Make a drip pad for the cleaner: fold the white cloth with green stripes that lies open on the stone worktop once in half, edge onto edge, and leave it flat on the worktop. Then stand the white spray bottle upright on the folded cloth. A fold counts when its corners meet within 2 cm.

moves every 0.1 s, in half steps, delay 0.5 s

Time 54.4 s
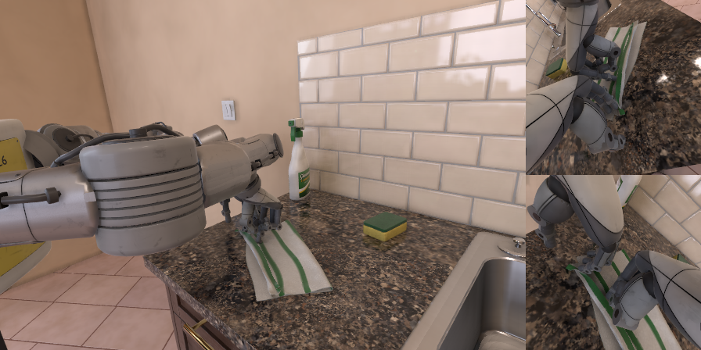C516 R491591415489599490569515571000t523548586i519552635m506547581r489543572e469524317 L475590438487599509418484555049t513482634i525417636m507416635r489416631e403540513

R499500479 Li500499499
R499502475
R497500475 Lm499500500
R500500473
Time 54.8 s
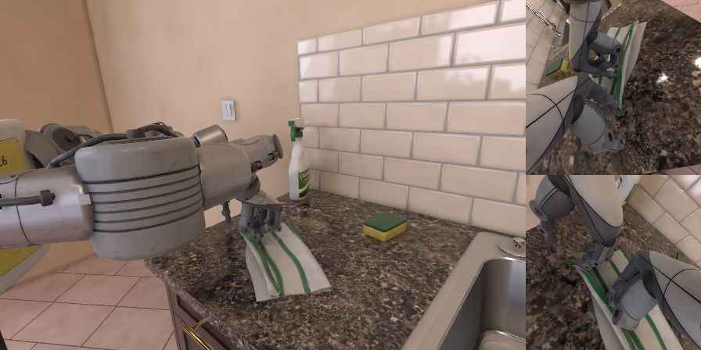C516 R490592413489599490569515571000t523548586i519551634m506547581r489543572e469524315 L475590438487599509418484555050t513482634i525416636m507416636r489416631e403540513

R500500473 L498504500i499501500
R502502474 Lm499502500
R502500474 Lm499502501
R502500474
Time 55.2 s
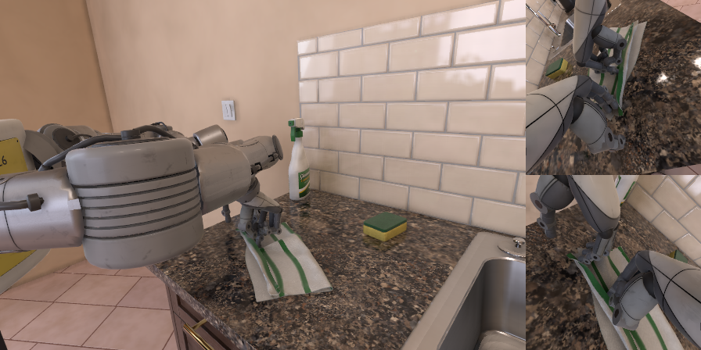C516 R490592410489599490569515571000t523548586i519552635m506547581r489543572e469523311 L475590438487599509418484556051t513482634i525415635m507415636r489416631e403540513

R503500476 Li500501501
R503500478 Lm500501501
R502498480
R502500480
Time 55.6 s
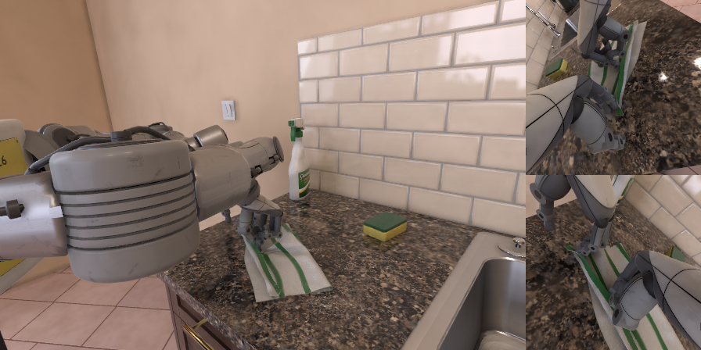C516 R490592405489599490569514571000t523548586i519552635m506547581r489543572e470523306 L475590437487599509419484556050t513482634i525416635m506415635r489416631e403540513

R502500482
R502498484
R501500486
R501500488
